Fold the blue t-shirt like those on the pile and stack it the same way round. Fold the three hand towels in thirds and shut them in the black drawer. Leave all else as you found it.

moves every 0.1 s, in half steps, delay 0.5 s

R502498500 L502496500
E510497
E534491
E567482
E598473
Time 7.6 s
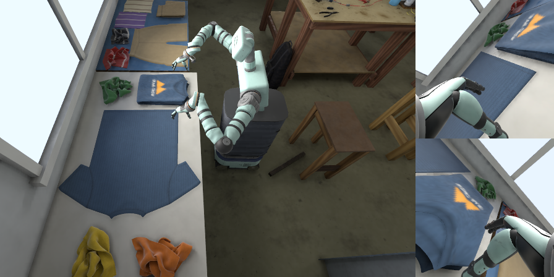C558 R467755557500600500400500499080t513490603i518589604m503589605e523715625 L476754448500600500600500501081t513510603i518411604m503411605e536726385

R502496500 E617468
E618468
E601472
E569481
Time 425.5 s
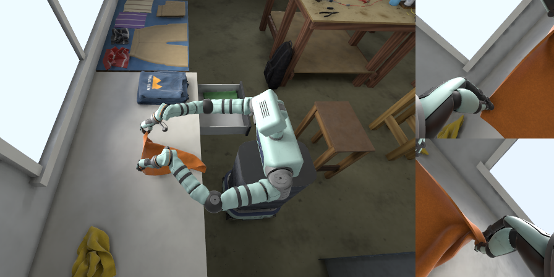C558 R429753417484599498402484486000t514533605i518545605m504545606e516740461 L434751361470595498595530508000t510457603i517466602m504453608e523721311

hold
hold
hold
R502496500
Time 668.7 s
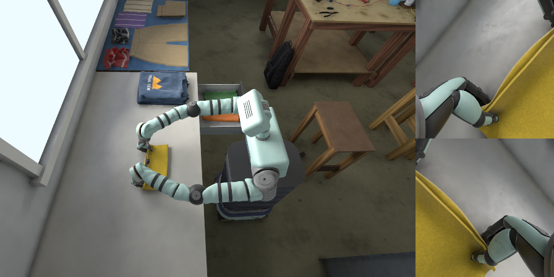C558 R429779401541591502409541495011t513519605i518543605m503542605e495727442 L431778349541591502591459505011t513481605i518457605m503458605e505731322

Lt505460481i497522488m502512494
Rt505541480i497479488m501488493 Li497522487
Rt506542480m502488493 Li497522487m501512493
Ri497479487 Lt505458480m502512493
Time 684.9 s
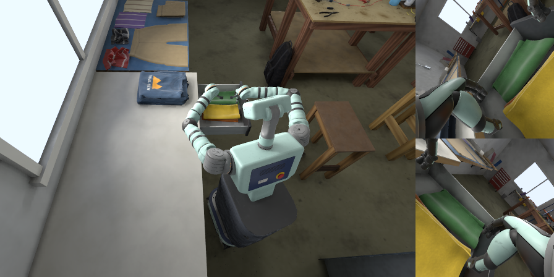C558 R570779514500600504498496600054t513506605i518572606m503573605e643724473 L518777513487599504502504400054t513494604i518427605m503427605e490743422

R503514499t500502500i500499500m500497501 L501510492499500502500t500496500i500503500m500503500
R505530498t500508500i500493500m500492501 L501526485500500506500t500491500i500508500m500508500
R507540498502500501500t500511500i500490500m500488500 L501538485502500507500t500487500i500512500m500512500
R508544501t500511500i500489500m500488500 L502542490502500507500t500489500i500512500m500512500
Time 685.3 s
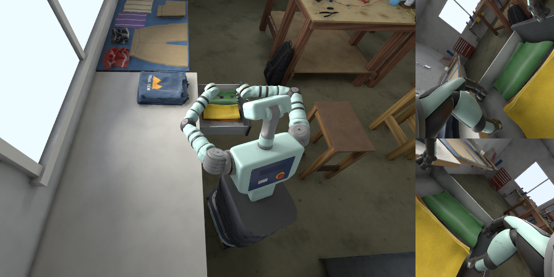C558 R570776512500600503498497600054t513506605i518572606m503573605e644722473 L518775511488599503502504400054t513494604i518427605m503427605e488741421

R506544502503500499500t500510500i500488500m500487500 L501542492499502508500t500490500i500512500m500512500
R503546503t500510500i500487500m500488500e492524499 L500542494500502506500t500491500i500512500m500512500
R504546506502500501500t500511500i500493500m500494500e492524497 L497540497502500505500t500491500i500506500m500506500
R504542508504500501500t500504499i500494499m500496499 L496536501t500497500i500504499m500504499
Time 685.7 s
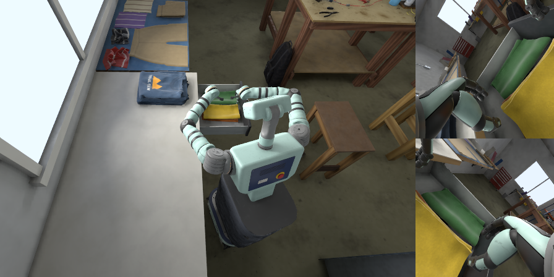C558 R570780512500600503498497600045t513510605i518568606m504568606e644724473 L518779510485599503502504400043t513488604i518433605m503432605e488743421

R504538508t500504500 L497530503502500501500t500497500i500502500
R504534508502500501500t500504498i500495498m500497499 L497526503503500499500t500498499i500504499m500502499
R504518506t500501500i500499500m500499500 L497514501t501490497i500508498m500504499
R502502501t500504499i500498500 Lt500499499i500501499m500500501
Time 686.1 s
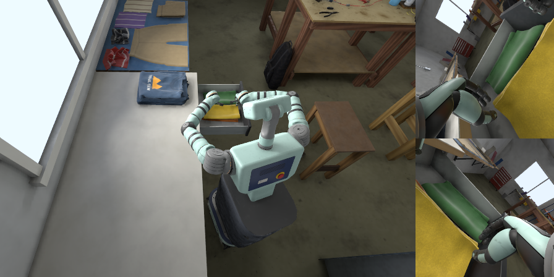C558 R572793514500600505498495600015t513525605i518552606m504552606e643731472 L517790509479598504501504400013t513474604i518449606m503448606e489749419

Rt501510497i500494498m500497499 L501496496t500493498i500504498m500501499
Rt499500500i500499500m500499500 Lt499504502i500496502m500499501
Rt499497501i500503501m500501500 Lt500500501i500500501m500501500
Rm500502501 Lt501494498i499504499m500503499
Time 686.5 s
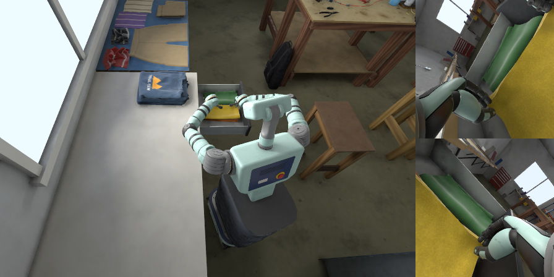C558 R572800516500600506498494600007t513529604i518548604m504549605e643735472 L517796510480598505501506400008t513471604i518452605m503450605e490751419

R500498500 L501500498t500502501i500498500m500499500
R500502500502500501500 L500504500502500501500
R502506501i500501500 L498506499
R501506503503500499500 L498506499502502501500
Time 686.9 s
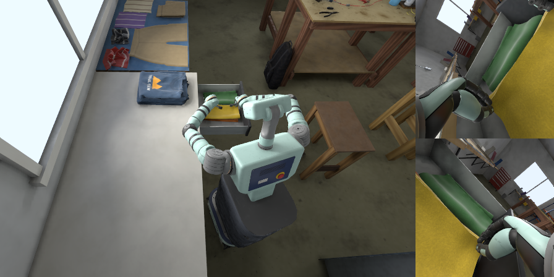C558 R573800516500600506498494600001t513533603i518546604m504548605e643735472 L517796510480598505501506400004t513468603i518453605m503451605e490751419

R501506503 L497506501
R501506503502500501500 L499506504503500499500
R503506503502500501500 L499504502
R503504503 L499504502502500501500
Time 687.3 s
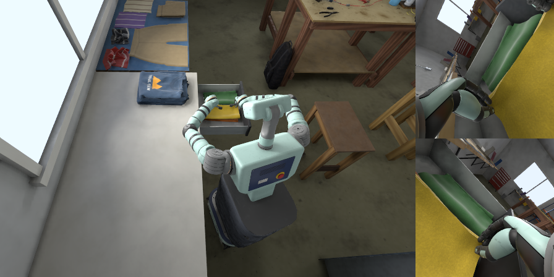C558 R573801517500600507498493600007t512530604i518549605m504550605e643736472 L517798510479598506501506400006t513470604i518451605m503451605e491752419

R501504503502500501500 L499506504
R501504503 L497506503502500501500
R501502503 L499504504
R501502503503500499500 L498504506
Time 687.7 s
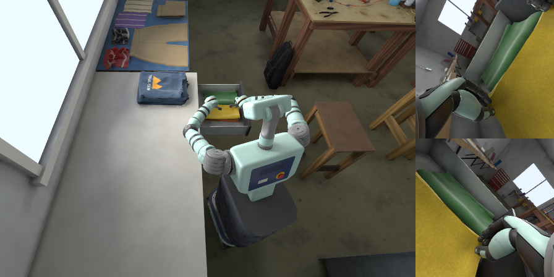C558 R573803518500600508498492600007t512530604i518550605m504550605e642737471 L516800511480598507500508400007t513470605i518451605m503450605e491752419

R501502503 L496504505502502501500
R501502503 L497504503
R499504502 L497504503
R499504502502500501500 L499506504503500499500
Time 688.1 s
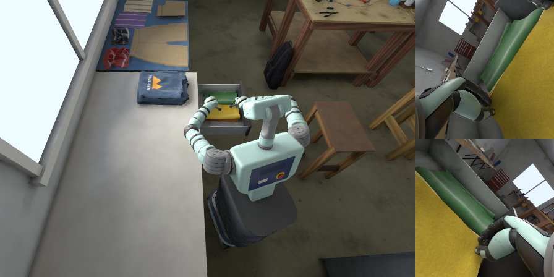C558 R573805519500600509498491600007t512530604i518550605m504550605e642738471 L516802513479597508500509400007t513470605i518451605m503450605e492753419

R501502503 L499506504
R501502503 L499506504
R501504503 L497506501
R501506503 L497506501
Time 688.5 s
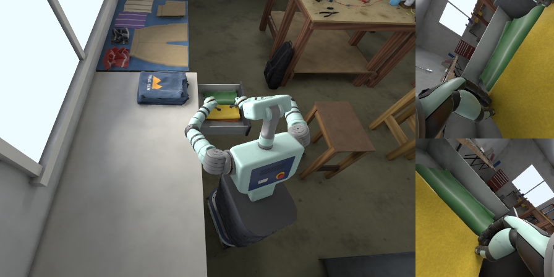C558 R573806520500600510498490600007t512530604i518550605m504550605e641739471 L515804515479597509499509400007t513470605i518451605m503450605e494753420

R502504501 L497506501i500499500
R502504501 L499506502
R501504503 L499508502
R499506502t500499501 L499508502i500498501
